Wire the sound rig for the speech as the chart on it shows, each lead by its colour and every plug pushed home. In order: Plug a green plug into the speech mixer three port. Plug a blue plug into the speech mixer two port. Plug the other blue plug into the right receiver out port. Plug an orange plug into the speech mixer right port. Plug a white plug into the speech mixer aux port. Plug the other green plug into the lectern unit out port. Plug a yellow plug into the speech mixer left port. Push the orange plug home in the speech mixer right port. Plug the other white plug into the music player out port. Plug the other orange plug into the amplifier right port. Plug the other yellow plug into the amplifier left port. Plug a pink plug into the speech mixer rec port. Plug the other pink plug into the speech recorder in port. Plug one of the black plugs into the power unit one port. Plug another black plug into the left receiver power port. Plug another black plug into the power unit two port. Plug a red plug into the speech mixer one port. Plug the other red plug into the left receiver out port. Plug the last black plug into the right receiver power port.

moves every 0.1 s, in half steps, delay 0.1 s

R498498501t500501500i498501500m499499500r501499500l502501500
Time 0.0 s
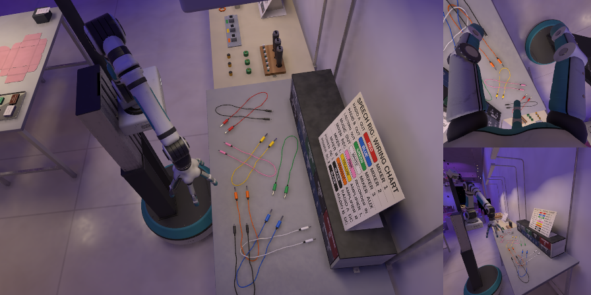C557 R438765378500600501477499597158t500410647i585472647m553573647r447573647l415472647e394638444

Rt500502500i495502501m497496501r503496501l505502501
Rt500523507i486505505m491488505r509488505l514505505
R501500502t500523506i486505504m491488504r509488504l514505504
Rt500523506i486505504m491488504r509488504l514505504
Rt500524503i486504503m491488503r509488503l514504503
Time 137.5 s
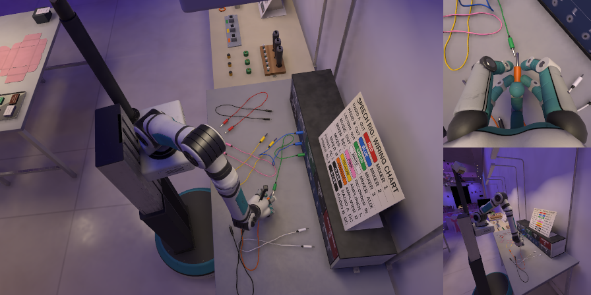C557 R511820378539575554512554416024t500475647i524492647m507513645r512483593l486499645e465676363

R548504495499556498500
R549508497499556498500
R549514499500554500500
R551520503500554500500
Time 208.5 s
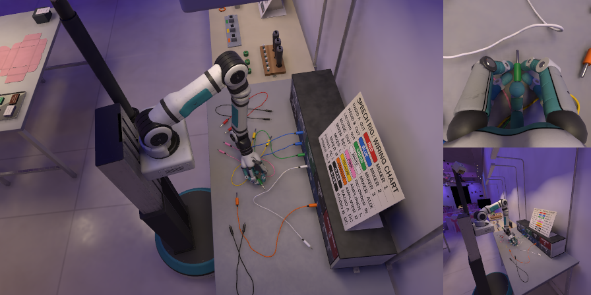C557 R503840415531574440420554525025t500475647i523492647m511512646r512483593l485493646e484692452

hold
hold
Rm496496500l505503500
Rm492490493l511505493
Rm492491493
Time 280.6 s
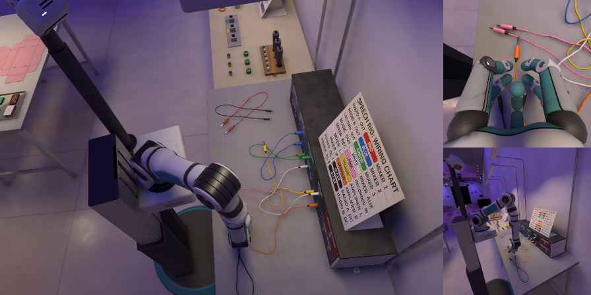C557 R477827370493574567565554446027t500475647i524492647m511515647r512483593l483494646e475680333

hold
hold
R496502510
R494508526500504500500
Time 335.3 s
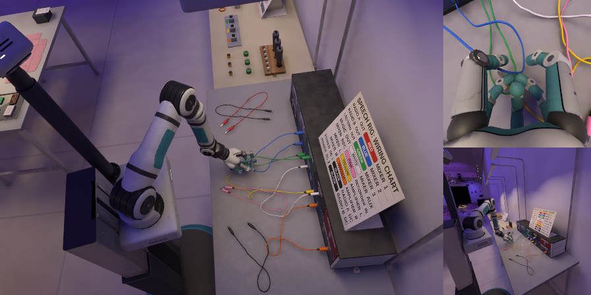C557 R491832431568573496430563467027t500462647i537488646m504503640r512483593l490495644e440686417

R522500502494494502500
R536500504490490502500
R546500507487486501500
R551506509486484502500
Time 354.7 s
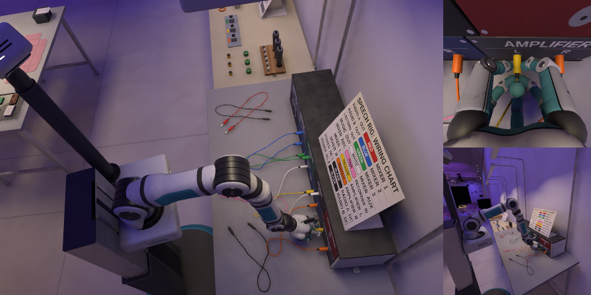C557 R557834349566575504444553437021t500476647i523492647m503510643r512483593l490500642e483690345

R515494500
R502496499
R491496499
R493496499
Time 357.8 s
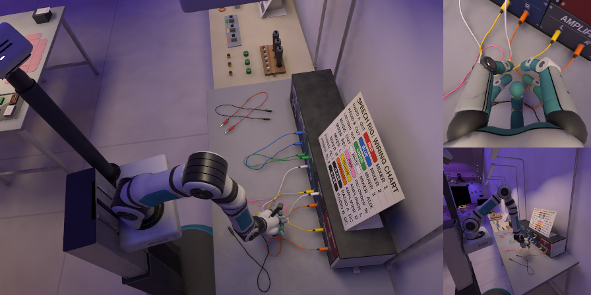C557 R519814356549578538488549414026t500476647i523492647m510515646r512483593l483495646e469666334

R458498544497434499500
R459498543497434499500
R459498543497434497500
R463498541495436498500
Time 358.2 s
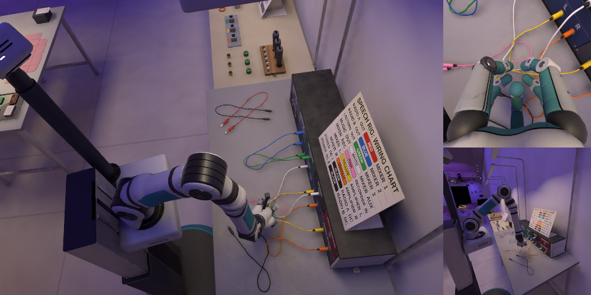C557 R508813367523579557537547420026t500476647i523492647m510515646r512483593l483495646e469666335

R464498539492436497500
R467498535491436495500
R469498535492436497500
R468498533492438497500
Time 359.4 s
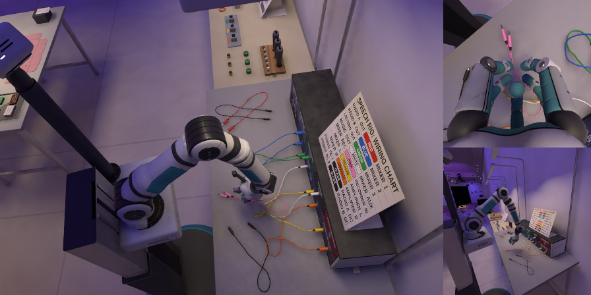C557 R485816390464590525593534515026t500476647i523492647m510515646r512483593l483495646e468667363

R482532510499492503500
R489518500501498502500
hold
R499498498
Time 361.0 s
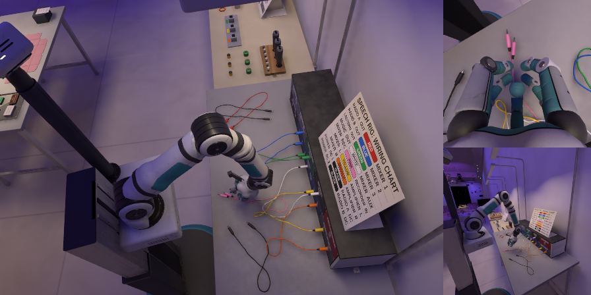C557 R480823393459589519590536524025t500476647i523492647m509513646r512483593l485495646e471673369

R450518506503488512500
R432524509504486514500
R422526511505486511500
R422528511505486511500
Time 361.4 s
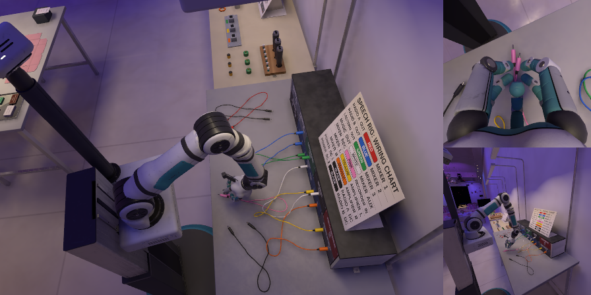C557 R466828395449585516583544534025t500476647i523492647m509513646r512483593l485495646e472678374

R431528511504486514500
R447530509504486514500
R465532504505486513500
R481530501505484513500
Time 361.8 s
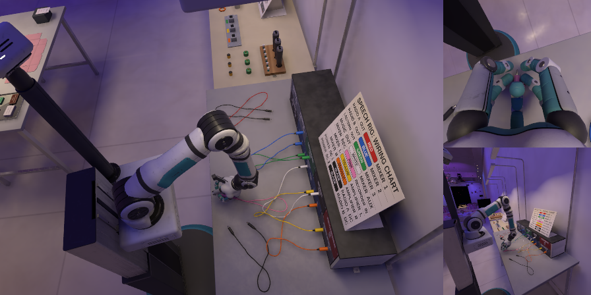C557 R454835398439579512574550544025t500476647i523492647m509513646r512483593l485495646e474687381

R492526501504486514500
R497518499
R498512496501498502500
R498508496
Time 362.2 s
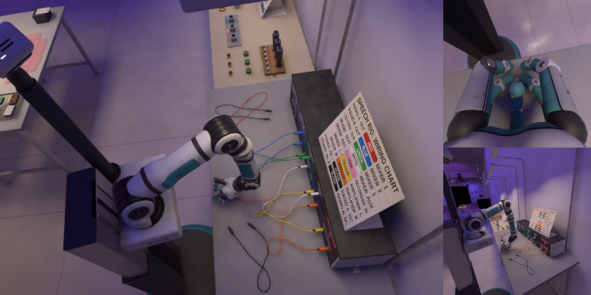C557 R453840398434574509568554550025t500476647i523492647m510512646r512483593l485494646e476694382

R499508498m500502501l499501501
Rm499504502l497502502
Rm498508503l494505503
Rm497511504l491508503
Rm497513504l489507504
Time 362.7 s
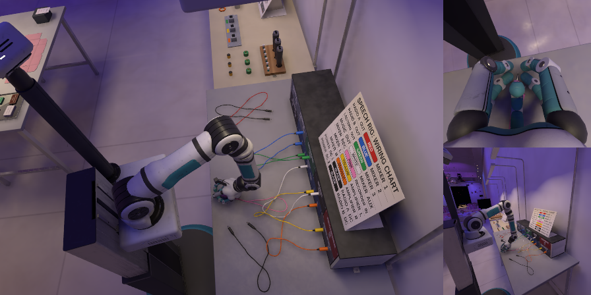C557 R454840398434574509568554550024t500476647i523492647m510510646r512483593l487493646e476695383

Rm490499499l503509499
Rm487493493l510510493
R497506499
Rm494499496l503505497
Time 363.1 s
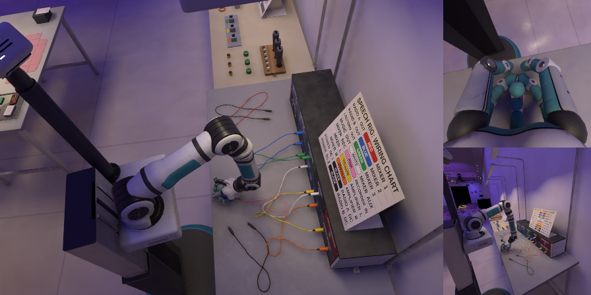C557 R453841398434574509568554550019t500476647i523492647m503506643r512483593l493498643e476695383

Rm496503500l498506500
Rm495502499
hold
hold
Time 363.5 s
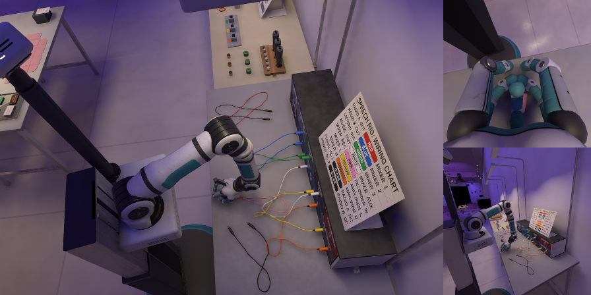C557 R453840398434574509568554550019t500476647i523492647m503507643r512483593l492499643e476695383

hold
hold
R502498495
R504496488
R507494475500498500500
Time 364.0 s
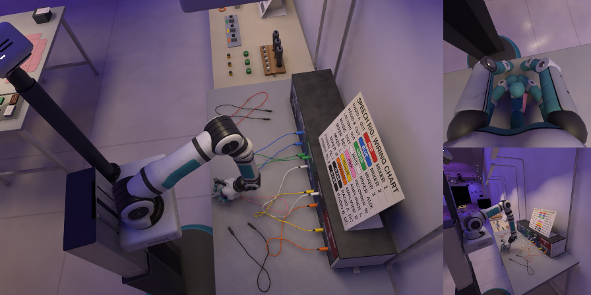C557 R454840397434574509568554550020t500476647i523492647m502508643r512483593l491500643e477694382

R512494460500494500500
R515496448500494500500m495498497l502503498
R517500443499494498500m494497496l505503497
R513502449499494498500m493497495l507504495
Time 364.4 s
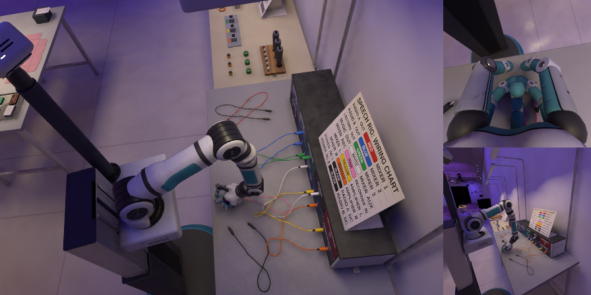C557 R457839387434574507566554553020t500476647i523492647m500508642r512483593l491503643e479694375

R509502459500494500500m492497495l507505495
R503502477m491496494
R501502491l507505495
hold
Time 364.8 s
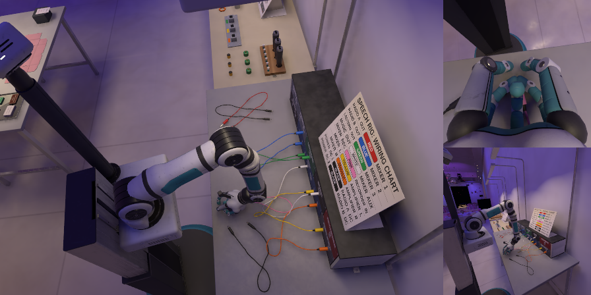C557 R458840381433574505564554554020t500476647i523492647m500508642r512483593l492504642e481694372

hold
hold
hold
Rm509505505l493491505
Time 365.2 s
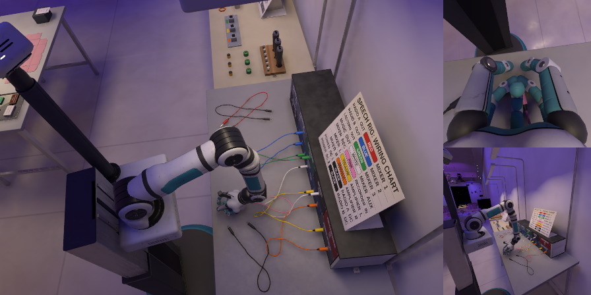C557 R458840381433574505564554554020t500476647i523492647m501508642r512483593l492504642e481694372

hold
Rl493492504
Rm507506504l491494504
Rm507509504l491496503
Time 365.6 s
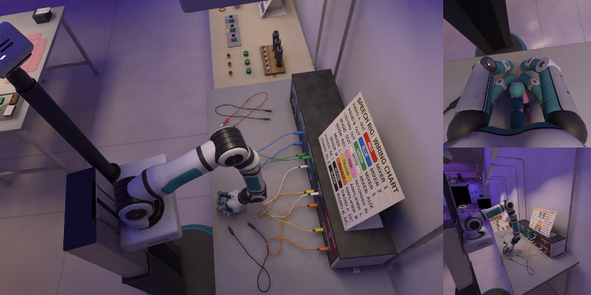C557 R458840381433574505564554554023t500476647i523492647m509510645r512483593l488495646e481694372

Rm506510504l490497503
Rm504512504l489500503
Rm501512504l490503503
Rm498512504l492506503
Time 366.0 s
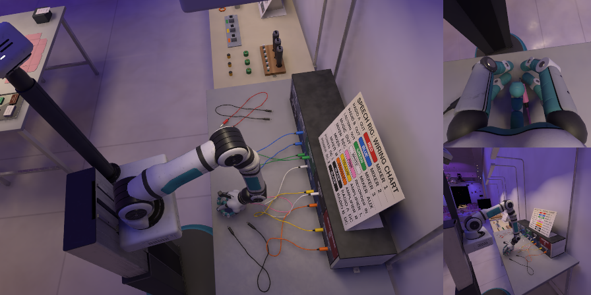C557 R458840381433574505564554554027t500476647i523492647m513513647r512483593l483492647e481694372

hold
hold
hold
R500490500
R500474500
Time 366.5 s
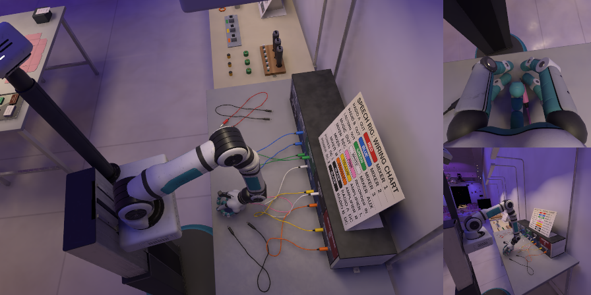C557 R458839381433574505564554554027t500476647i523492647m512515648r512483593l482494648e480693372

R503450503500506496500m498494497l506500498
R514434507498514490500l508498497
R535444511497530482500m499490496
R554464516496544476500m500497499l503499499
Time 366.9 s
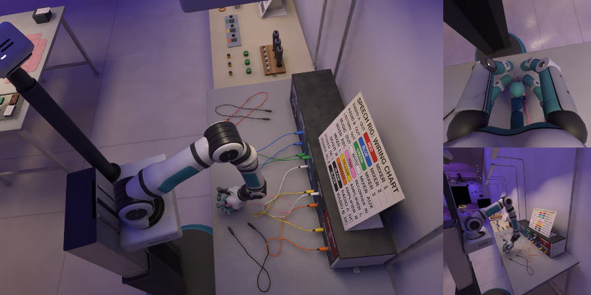C557 R461828383438578509571551548026t500475647i523492647m510514647r512483593l483495647e475680368

R563476517493548473500
R562482519490544476500
R551488518494528485500
R538492512498512494500
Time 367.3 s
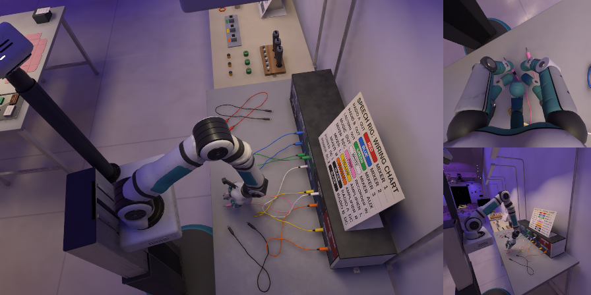C557 R475824388459589522591538518025t500476647i523492647m510513647r512483593l484495647e471672365

R522494506
hold
hold
hold
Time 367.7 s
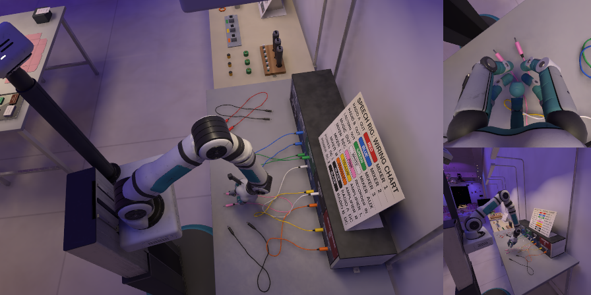C557 R480823389461589522592537515025t500476647i523492647m510513647r512483593l484495647e471672366

R499500498501500497500
R504500500503500497500
R513498505509502490500
R522498510513504479500
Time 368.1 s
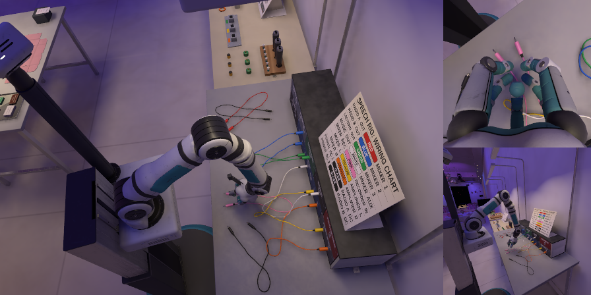C557 R480823389462590523592535516025t500476647i523492647m510513647r512483593l484495647e471672365

R525498513515502468500
R526498515512500460500
R523498514503494460500
R516498513495488461500
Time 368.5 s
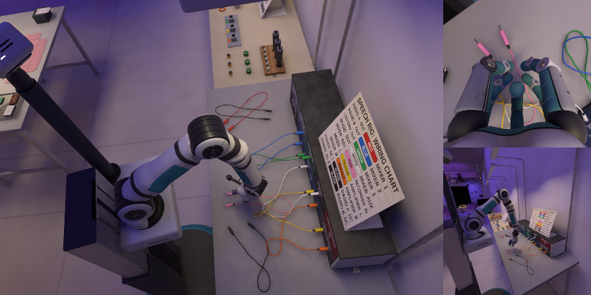C557 R487824393486594532598509517025t500476647i523492647m510513647r512483593l485495647e468667366

R513498510488484466500
R508500508481482471500
R506500508478482474500
R500498504479484481500
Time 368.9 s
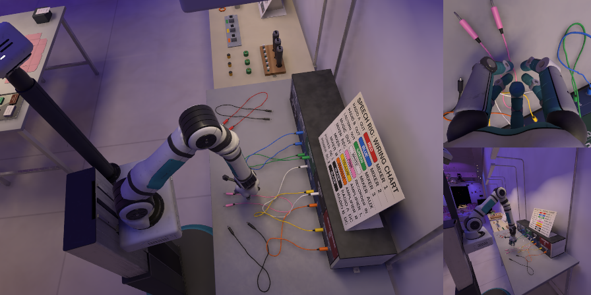C557 R490824396506598521595488530025t500476647i523492647m510513647r512483593l485495647e463664373

R496498500482486488500
R497498499489490494500
R500498500494496496500
R499500498497498499500
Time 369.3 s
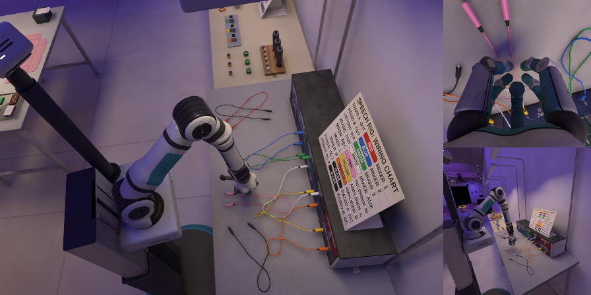C557 R490824396512599511590484540025t500476647i523492647m510513647r512483593l485495647e460664377

R499500498
hold
hold
R497498497500500500500
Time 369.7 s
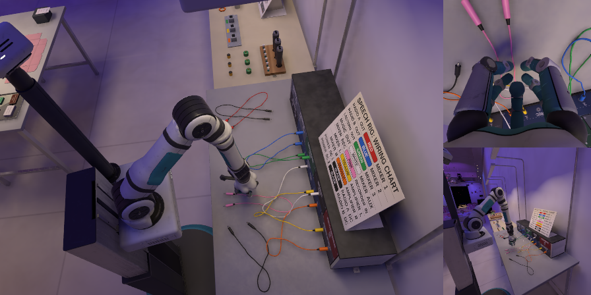C557 R491824396513599510590484541025t500476647i523492647m510513647r512483593l485495647e460664377

hold
R496500500497498499500
R496500500494494496500
R493498499491492495500
R492498497488492496500
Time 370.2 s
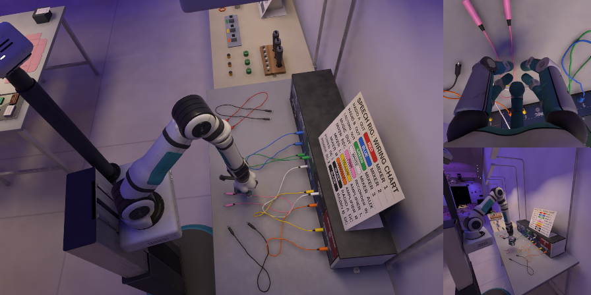C557 R490824396514599507588484544025t500476647i523492647m510513647r512483593l485495647e459664379

R493498499488492496500
R496498500484492498500
R496498500480490500500
R492500501477486501500
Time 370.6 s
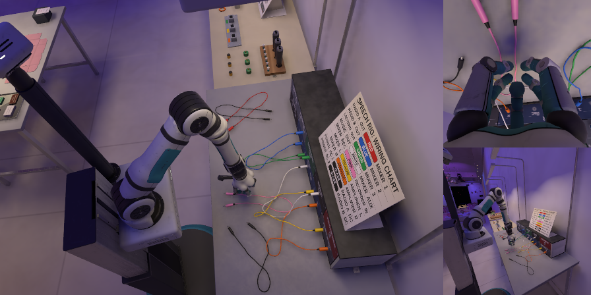C557 R489824396517598498585486551025t500476647i523492647m510513647r512483593l485495647e457664384

R492500501476486504500
R494498500477490507500
R494498500478494516500
R496498500483498522500
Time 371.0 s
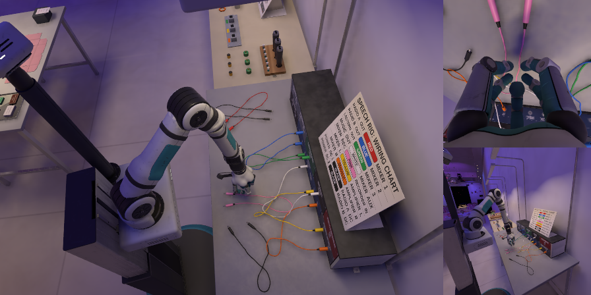C557 R488824396515598484581498559025t500476647i523492647m510513647r512483593l485495647e455666388

R495498498491502530500
R497498497498508536500
R498498496509514542500
R498498496519516544500
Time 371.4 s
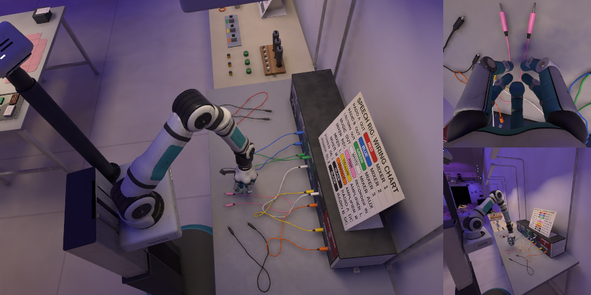C557 R487824396489597476579523556025t500476647i523492647m510513647r512483593l485495647e461671386

R498498494529518542500
R498498494533520538500
R495498493526516526500
R489498494514508514500
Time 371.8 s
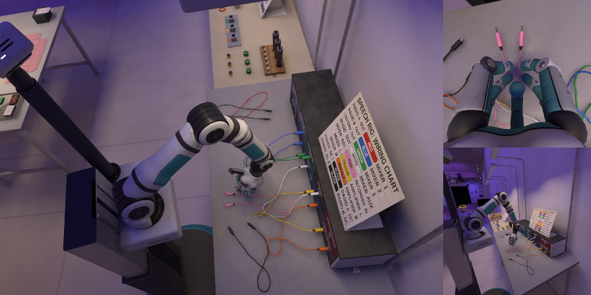C557 R486823396461592497578535552025t500476647i523492647m510513647r512483593l485495647e469675378

R484500498507504506500
R484500498
R490498498
R497498497
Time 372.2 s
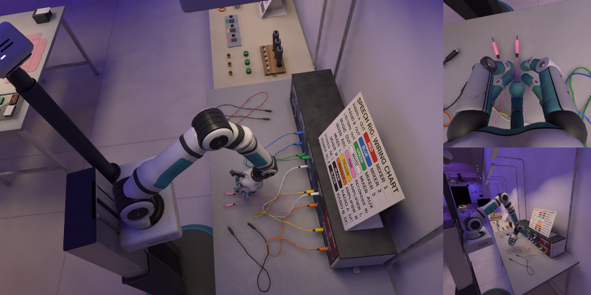C557 R483823396455589505578536551025t500476647i523492647m510513647r512483593l485495647e470676376

hold
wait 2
R497500497
R491504499500500506500
R480512500502500514500
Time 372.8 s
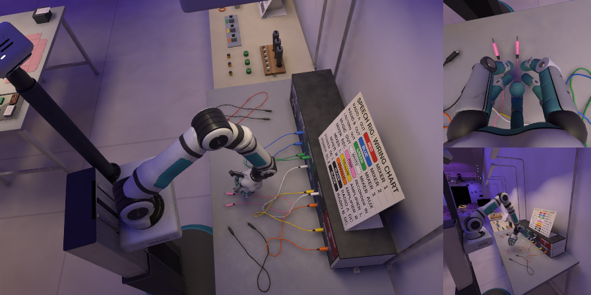C557 R482824396455589505578537551025t500476647i523492647m510513647r512483593l485495647e471676376

R464530502502500516500
R451544503502500516500
R458546503502500516500
R476540499502500516500
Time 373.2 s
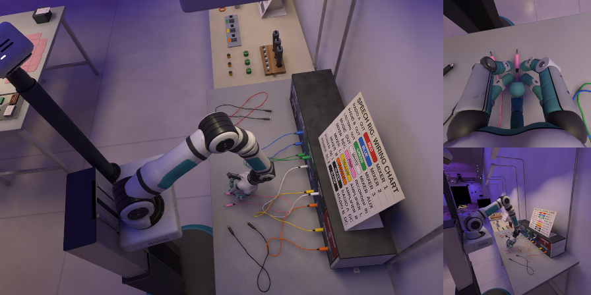C557 R473832398442582506572547552025t500476647i523492647m510513647r512483593l485495647e475687379

R488534498502500516500
R497528499502500516500
R499520498
R498514496
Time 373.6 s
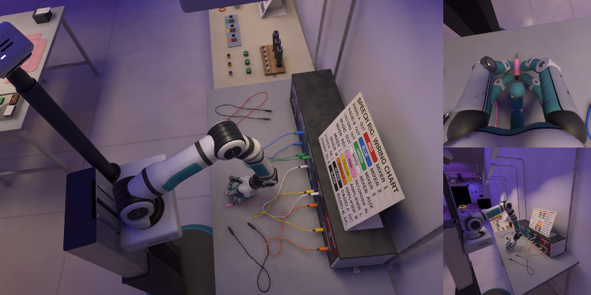C557 R472839398434575507566554552025t500476647i523492647m510513647r512483593l485495647e479698379

R499508498500500500500
R499506498
Rm498502501l498502501
Rm497505501l496504501
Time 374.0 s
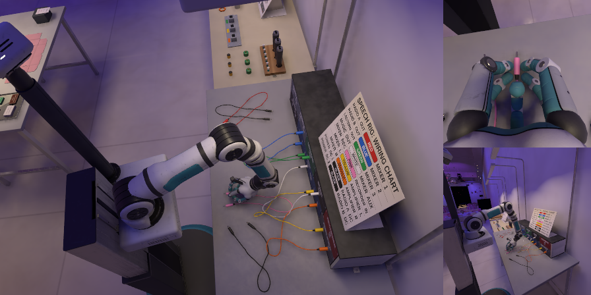C557 R472840398434574507566554552025t500476647i523492647m511511646r512483593l486493646e479699379

Rm495507502l494506502
Rm495509502l492508502
Rm491499499l504509499
Rm489492493l511508493
hold
Rm495498497l503503497
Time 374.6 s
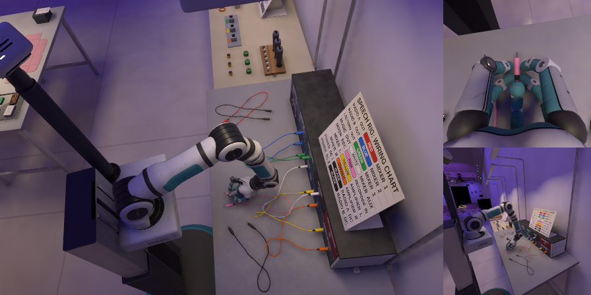C557 R472840398434574507566554552021t500476647i523492647m505508644r512483593l491498644e479699379

Rm495500498l500504499
Rm496502499
Rl500504500
hold
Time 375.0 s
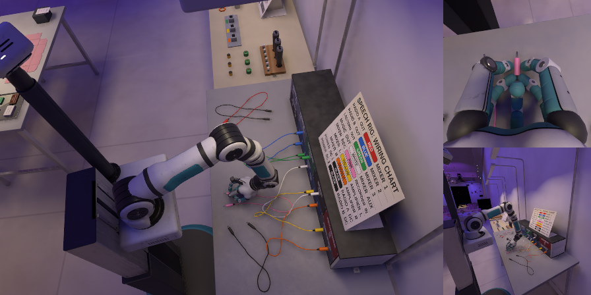C557 R472840398434574507566554552021t500476647i523492647m505508644r512483593l490498644e479699379

hold
hold
R497498499
R497496499
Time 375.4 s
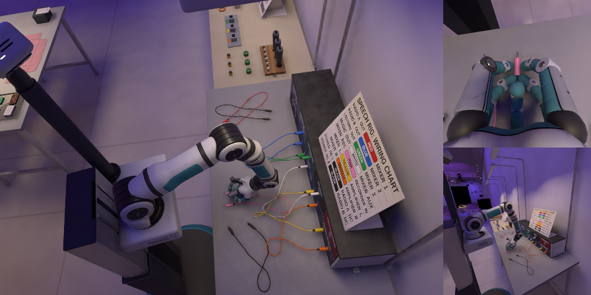C557 R472840398434574507566554552021t500476647i523492647m505509644r512483593l491498644e479699379

hold
Rm495497497l504504498
R499496498m494496496l506505496
R499494498m493495495l507505495
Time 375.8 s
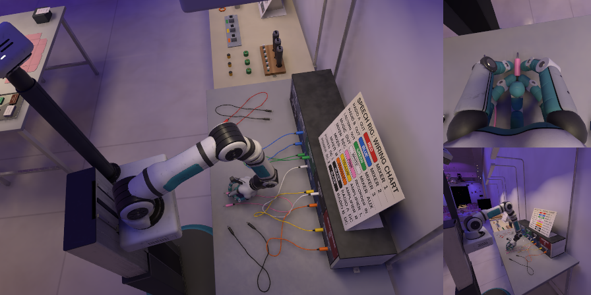C557 R472840398434575507566554552022t500476647i523492647m504510644r512483593l490499644e479699379

R498492496m492494494l508505495
R497492497m492493493l508505494
R499490498l509505494
R499486498
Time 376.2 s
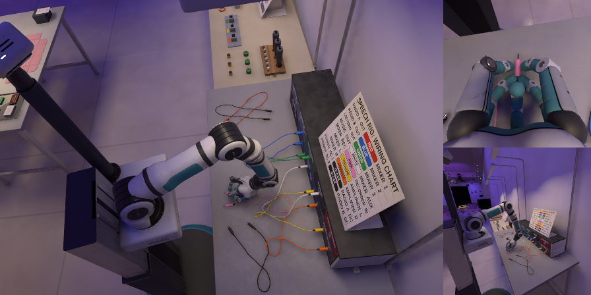C557 R472839398434575507566554552022t500476647i523492647m503510643r512483593l490500644e479698379

R499478498
R499468498
R502456499500494500500
R504448500500486500500
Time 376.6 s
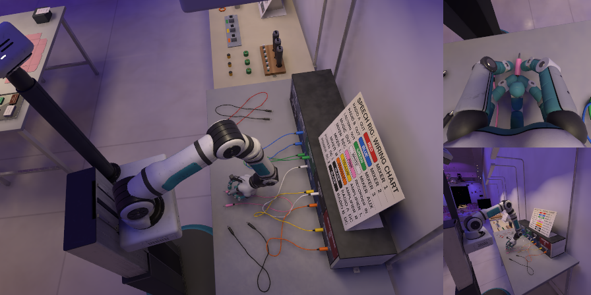C557 R472833398434575507566554553021t500476647i523492647m502509642r512483593l491501644e477691378

R514448503500472500500
R524454505501460502500
R530466509501452502500
R532476508500448500500
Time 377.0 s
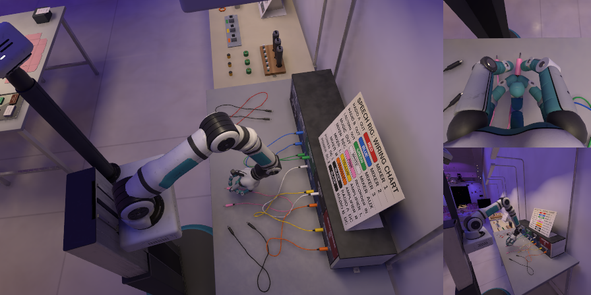C557 R476822399434575491551553567021t500476647i523492647m501510642r512483593l491500644e473687383

R532484508500444500500
R529488507500444500500
R529490507500444500500
R529492507499444498500
